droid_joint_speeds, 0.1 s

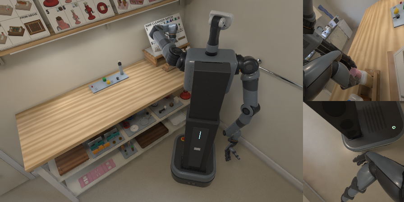R joints -22 20 -51 46 29 -41 -19, -119 -299 467, -80 -39 -46, 23 52 -82, 96, tips 17 -13 122, 29 106 123, 6 107 125, -18 107 121. L joints 91 58 -110 56 -56 107 6, 543 317 1021, 0 0 -100, 100 -3 0, 23, tips 17 -27 123, 25 -68 124, 6 -67 124, -14 -43 56. Torso joints 706. Base. Camera -935 98 1896, 68 20 -70, 21 -97 -8

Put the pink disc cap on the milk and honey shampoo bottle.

[0.00, 0.00, 0.00, 0.01, 0.00, -0.01, 0.00, 0.00, 0.000, 0.000, 0.000, 0.000, 0.000, 0.000, 0.000, 0.000, 0.000, 0.000, 0.000, 0.000, 0.33, 0.13, -0.05, 0.81, -0.98, -0.28, -1.20, 0.91, 0.000, 0.000, 0.000, 0.000, 0.000, 0.000, 0.000, 0.000, 0.000, 0.000, 0.000, 0.000, -0.001, 0.000, 0.000, 0.00]
